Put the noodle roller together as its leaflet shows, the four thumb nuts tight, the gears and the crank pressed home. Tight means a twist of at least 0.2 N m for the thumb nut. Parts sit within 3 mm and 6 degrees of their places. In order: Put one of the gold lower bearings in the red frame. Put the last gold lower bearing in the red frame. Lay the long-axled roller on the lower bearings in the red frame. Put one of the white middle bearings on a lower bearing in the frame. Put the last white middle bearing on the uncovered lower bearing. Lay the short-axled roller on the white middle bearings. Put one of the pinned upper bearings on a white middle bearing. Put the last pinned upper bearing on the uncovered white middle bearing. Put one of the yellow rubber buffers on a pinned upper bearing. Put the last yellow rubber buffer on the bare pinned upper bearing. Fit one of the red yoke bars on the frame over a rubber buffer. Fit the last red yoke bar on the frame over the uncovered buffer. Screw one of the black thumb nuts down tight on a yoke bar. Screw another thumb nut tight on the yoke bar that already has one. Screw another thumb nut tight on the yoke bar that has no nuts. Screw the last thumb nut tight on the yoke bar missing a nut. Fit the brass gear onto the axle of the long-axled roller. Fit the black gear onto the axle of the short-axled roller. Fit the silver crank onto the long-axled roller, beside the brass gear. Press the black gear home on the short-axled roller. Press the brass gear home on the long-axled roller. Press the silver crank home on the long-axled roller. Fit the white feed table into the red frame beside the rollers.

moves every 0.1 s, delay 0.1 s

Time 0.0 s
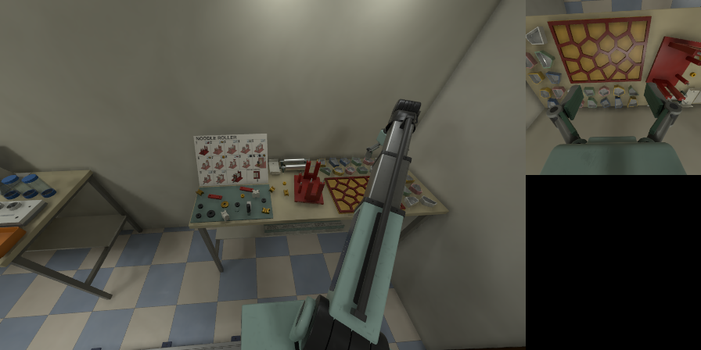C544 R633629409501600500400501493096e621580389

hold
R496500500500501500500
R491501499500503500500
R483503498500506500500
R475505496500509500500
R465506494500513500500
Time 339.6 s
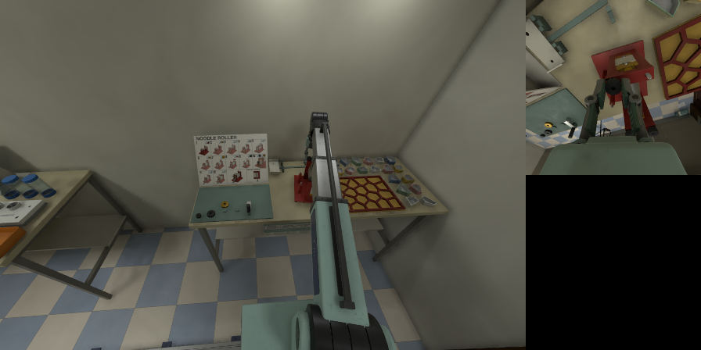C544 R567657444499600501594501466026e563603420

R501500500500532500500
R501500500500549500500
R501500500500562500500
R501500500500569500500
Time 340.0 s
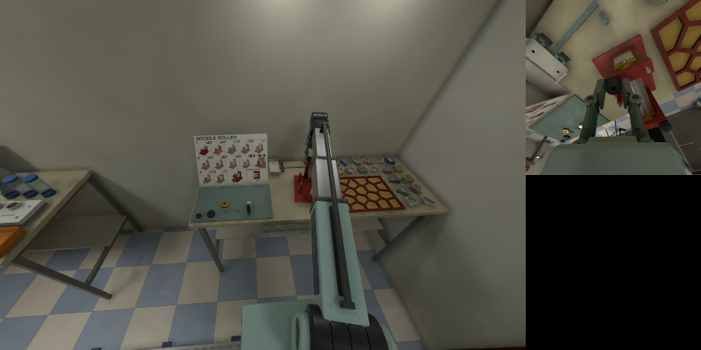C544 R566657444499600501582501443026e563603420

R501500500500572500500
R501500500500573500500
R501500499500573500500
R501500499500573500500
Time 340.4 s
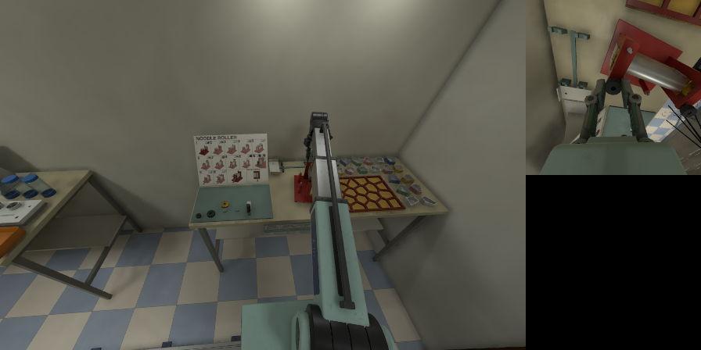C544 R566657444500600501522501402026e563603420

R501500499500573500500
R501500499500573500500
R501500499500573500500
R501500498500573500500
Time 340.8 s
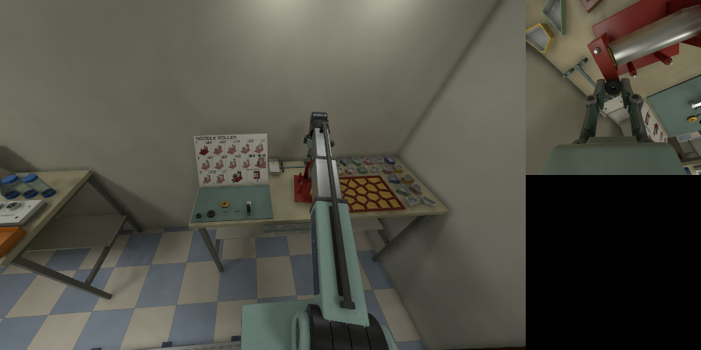C544 R566657444501600501439502420026e563603420

R501500498500573500500
R501500498499573500500
R501500498499573500500
R501500498499573500500
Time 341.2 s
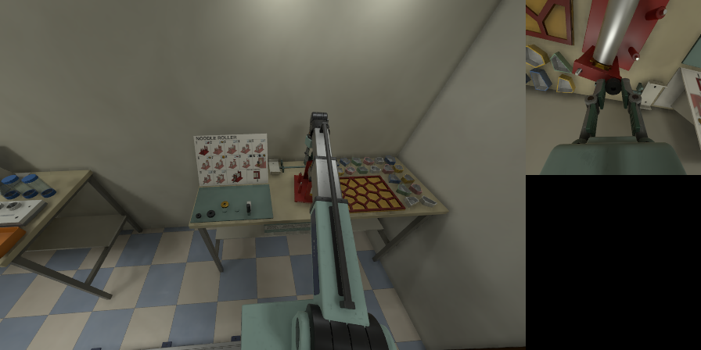C544 R566657445501600501403502476026e563603420

R501500498500573500500
R500501498500573501500
R500501498500573501500
R500501498500573501500
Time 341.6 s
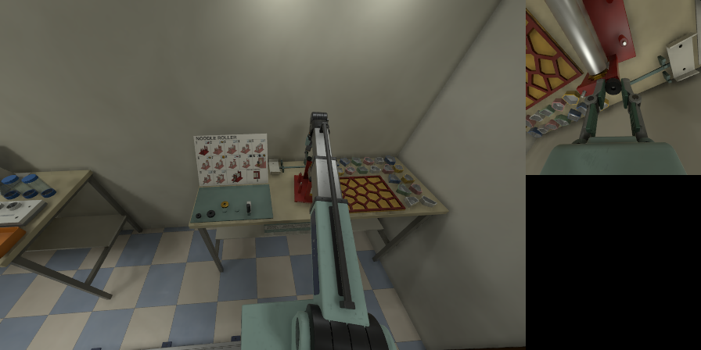C544 R566657445502600500414502551026e563603420

R500501498500573501500
R500501498500574500500
R500501499500574500500
R499501499500573500500
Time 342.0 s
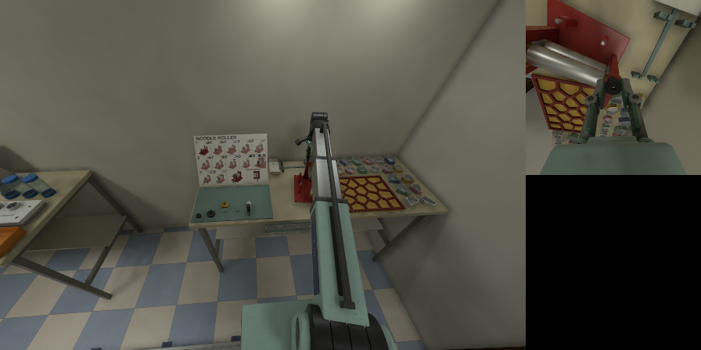C544 R566657445500600499475501597026e563603420

R499501499500573500500
R499501499500572500500
R499501500500573500500
R499501500500573501500
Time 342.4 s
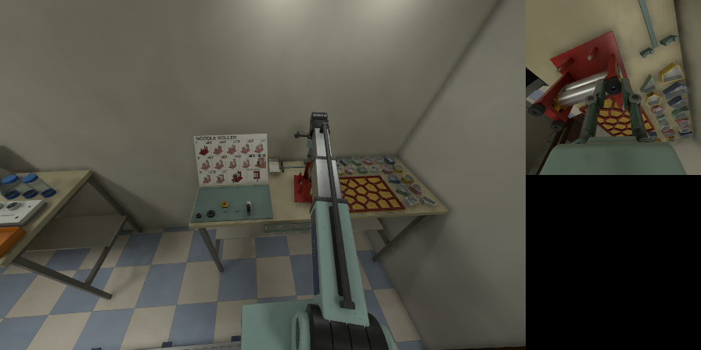C544 R567657445500600499550501586026e563603420

R499501500500567500500
R500501501500556500500
R500501501500540500500
R500501501501524500500
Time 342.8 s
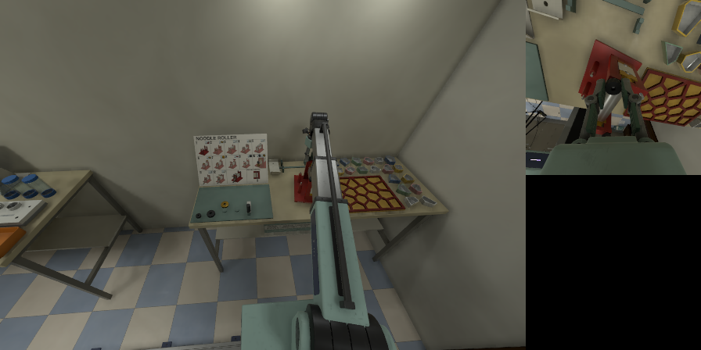C544 R567657445499600499595501531026e563603420

hold
hold
hold
R500501501500500500500
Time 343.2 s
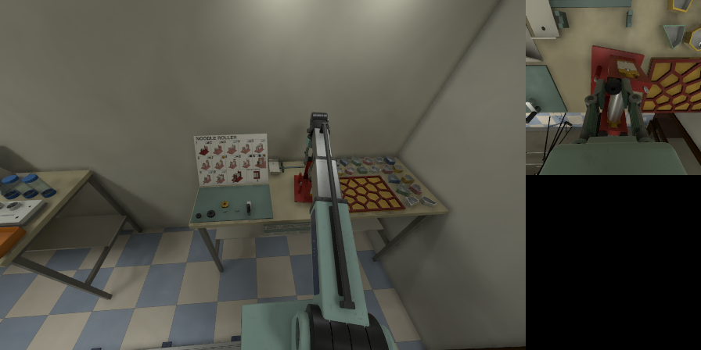C544 R567657445499600500599501510026e563603420

hold
R500501501500499500514
R500501501500499500509
hold
R500500500500500500500
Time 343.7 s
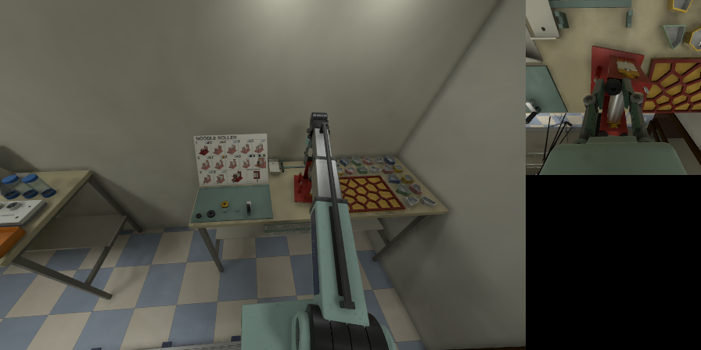C544 R567657445499600500599501511034e563603420

hold
hold
R500500500500494500500
R500500500500484500500
R500500500500468500500
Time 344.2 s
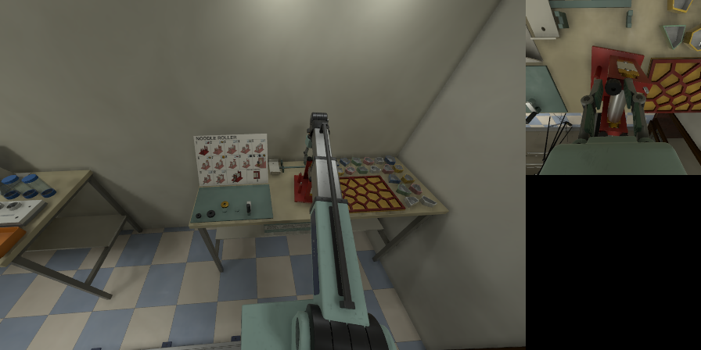C544 R567657445499600500599501513035e563603420

R500500500500451500500
R500500500500439500500
R500500500500432500500
R500500500500429500500
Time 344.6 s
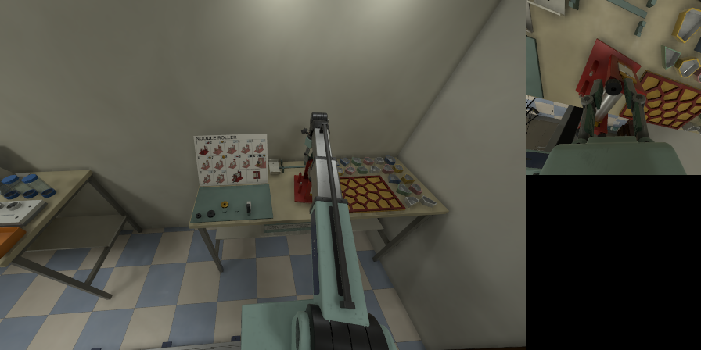C544 R567657445499600500586501552035e563603420

R501500499500428500500
R501500500500427500500
R501500500500427500500
R500500500500427500500
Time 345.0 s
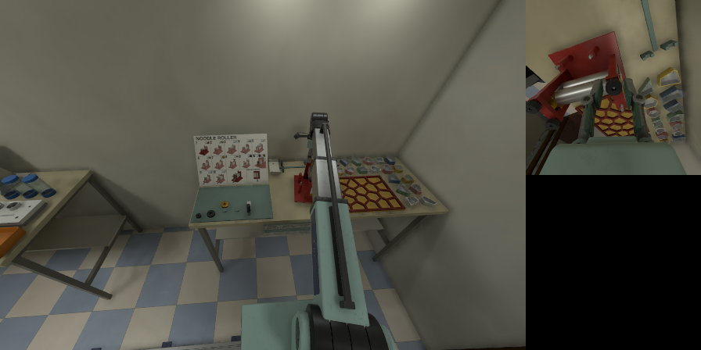C544 R567657445500600499516501599035e563603420

R500500500500428500500
R500500500500428500500
R500499500500428499500
R500499500500428499500
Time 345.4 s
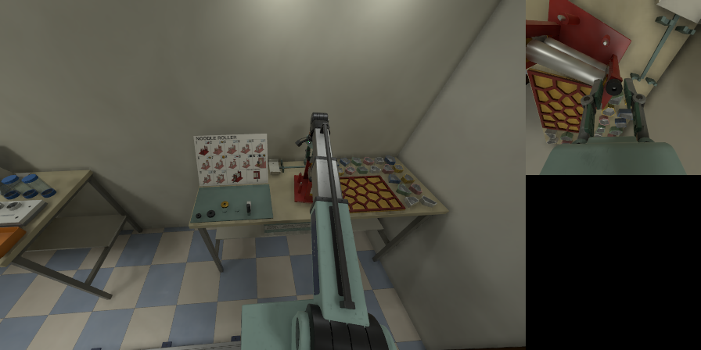C544 R566657445500600499451501587035e563603420

R500499500500427499500
R500500500499427500500
R500500500499427500500
R500500500500428500500
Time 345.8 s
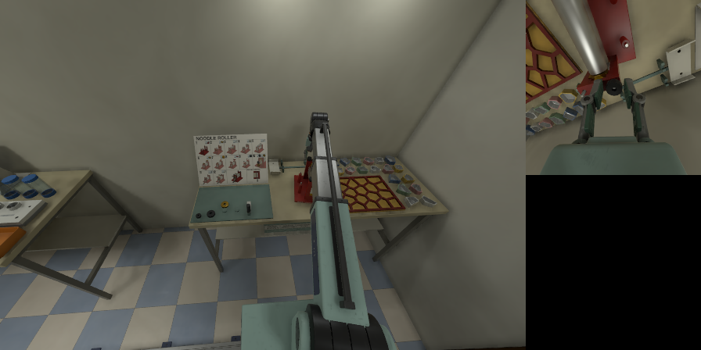C544 R566657445501600500404501527035e563603420

R500500500500428500500
R500501500500428500500
R500501500500428500500
R500501500500427500500
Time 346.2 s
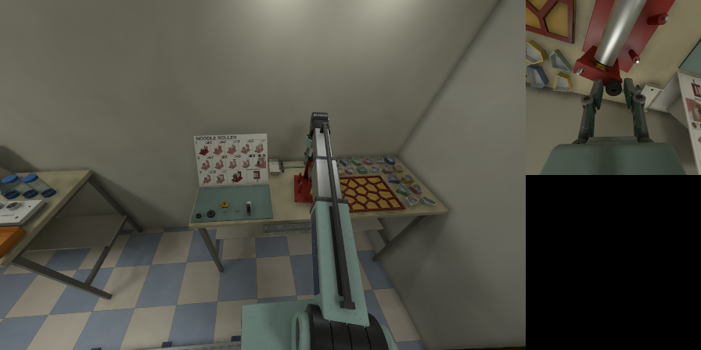C544 R566657444501600501412501452035e563603420

R500500500500427500500
R500500500500427500500
R499500500500428500500
R499500500500428500500
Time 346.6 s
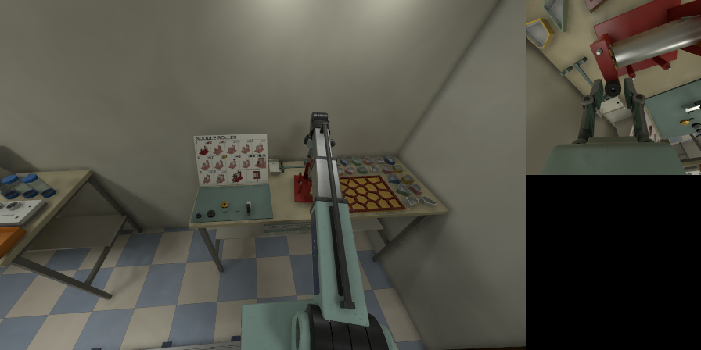C544 R566657444500600501481501402035e563603420

R499500500500428500500
R500500500500427500500
R500500500500427500500
R500500500500433500500
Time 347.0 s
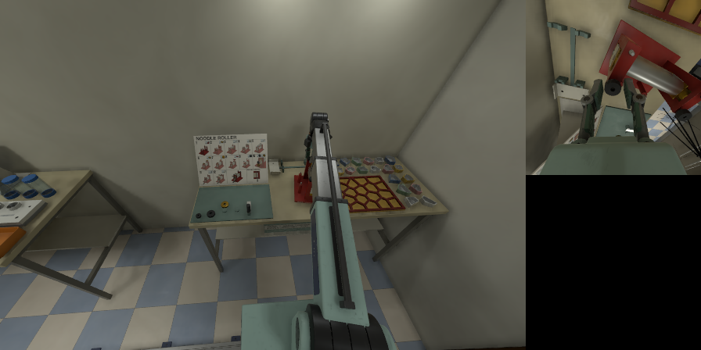C544 R566657444499600501546501411035e563603420

R500500500500444500500
R500500500500460500500
R500500500500477500500
R500500500500489500500
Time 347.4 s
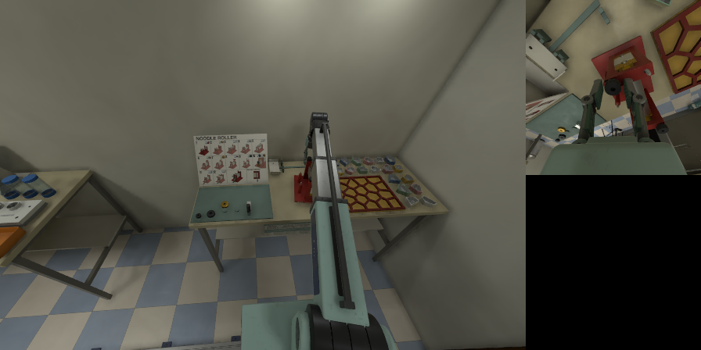C544 R567657444499600500592501461035e563603420

hold
R500500500500499500479
hold
hold
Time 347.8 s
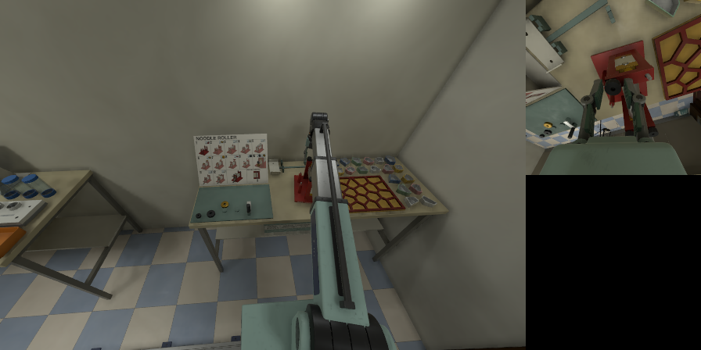C544 R567657444499600500594501466034e563603420

hold
R501500500500506500500
R501500500500516500500
R501500500500532500500
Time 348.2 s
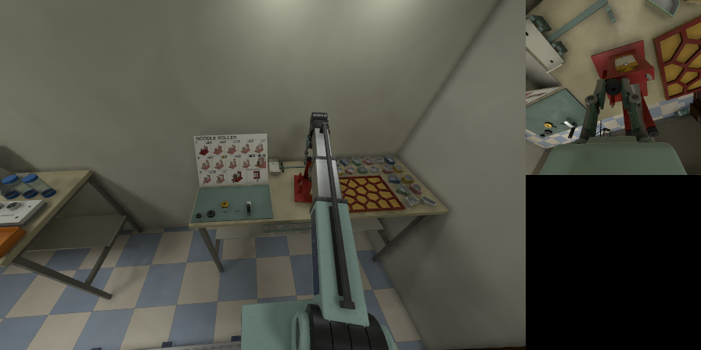C544 R567657444499600500594501466025e563603420

R501501500500549500500
R501501500500562500500
R501501499500569500500
R501501499500572500500
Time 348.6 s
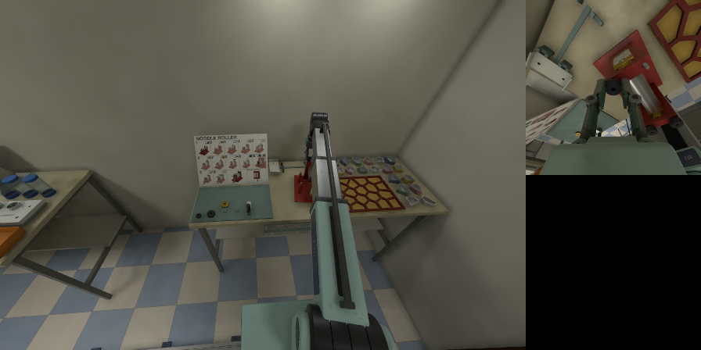C544 R566657444499600501565501424025e563603420

R501500499500572500500
R501500499500573500500
R501500499500573500500
R501500499500573500500
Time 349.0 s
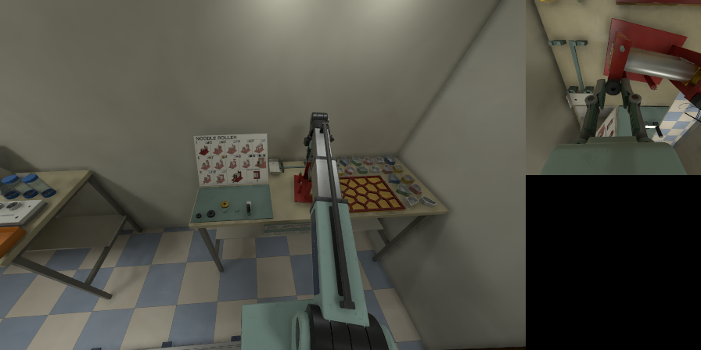C544 R566657444500600501503502400025e563603420

R501500499500573500500
R501500499500573500500
R501501499499573500500
R501501498499573500500
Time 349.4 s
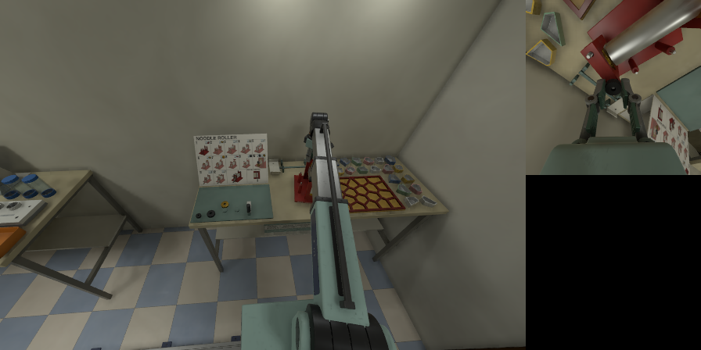C544 R566657445501600501425502433025e563603420

R501500498499573500500
R501500498500573500500
R501500498500573500500
R501500498500573500500
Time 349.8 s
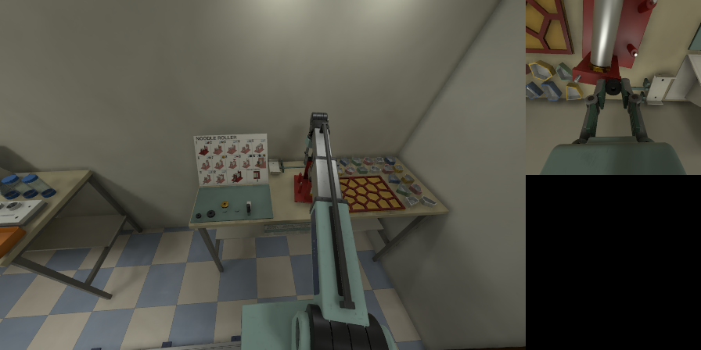C544 R566657445502600500400501505025e563603420

R500500498500573500500
R500501498500573501500
R500501498500573501500
R500501498500573501500
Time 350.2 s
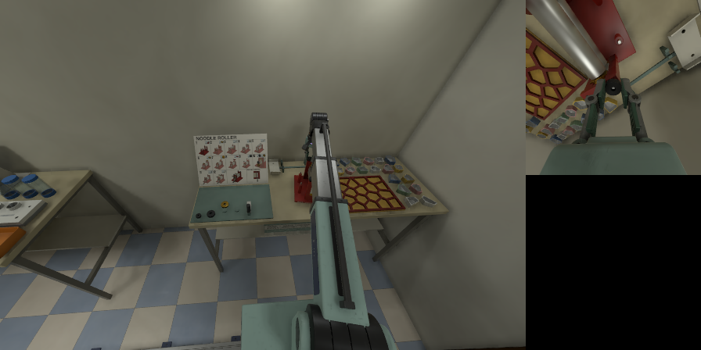C544 R566657445501600499432501573025e563603420

R500501498500573501500
R500501498500573500500
R500501499500573500500
R499501499500574500500
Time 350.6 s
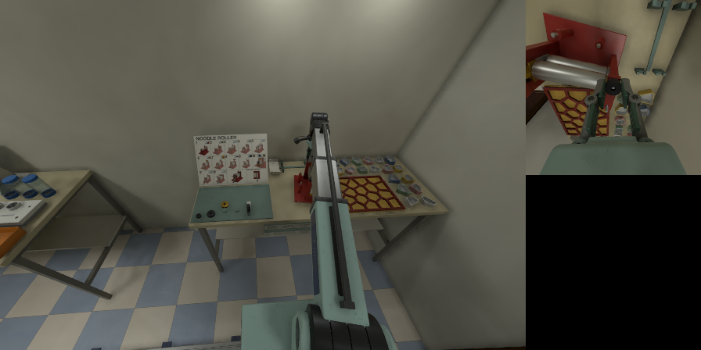C544 R566657445500600499493501600025e563603420

R499501499500574500500
R499501499500573500500
R499501500500572500500
R499501500500566500500
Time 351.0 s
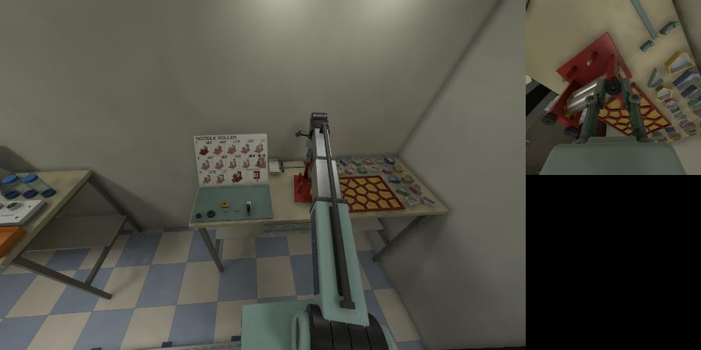C544 R567657445499600499573501568025e563604420

R499501500500556500500
R500501500500541500500
R500501500500524500500
hold
